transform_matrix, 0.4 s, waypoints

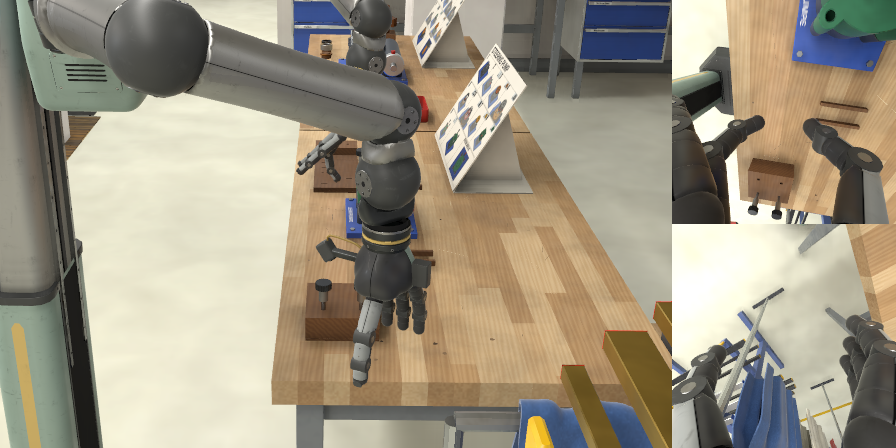R 476 -415 191, 1 2 -100, 43 90 3, 122, tips 0 -71 144, 23 69 147, 0 69 147, -23 69 147. L 442 261 163, -10 0 -100, 99 5 -10, 39, tips 0 29 144, 23 -99 133, 0 -28 146, -23 -102 130. Base. Camera 415 -1407 806, 0 91 -41, 100 1 1
right matrix: -0.903 0.429 0.011 0.476 0.430 0.903 0.025 -0.415 0.001 0.027 -1.000 0.191; gripper: 0.122; thumb: 0.000 -0.071 0.144; index: 0.023 0.069 0.147; middle: 0.000 0.069 0.147; ring: -0.023 0.069 0.147
left matrix: -0.052 0.994 -0.098 0.442 0.999 0.052 -0.001 0.261 0.005 -0.098 -0.995 0.163; gripper: 0.039; thumb: 0.000 0.029 0.144; index: 0.023 -0.099 0.133; middle: 0.000 -0.028 0.146; ring: -0.023 -0.102 0.130
base: 0.000 0.000 0.000

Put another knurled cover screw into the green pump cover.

right matrix: -0.903 0.430 0.010 0.477 0.430 0.903 0.025 -0.416 0.001 0.027 -1.000 0.190; thumb: 0.000 -0.070 0.145
left matrix: -0.052 0.994 -0.099 0.421 0.999 0.051 -0.005 0.113 0.000 -0.099 -0.995 0.144; index: 0.023 -0.101 0.131; ring: -0.023 -0.102 0.129
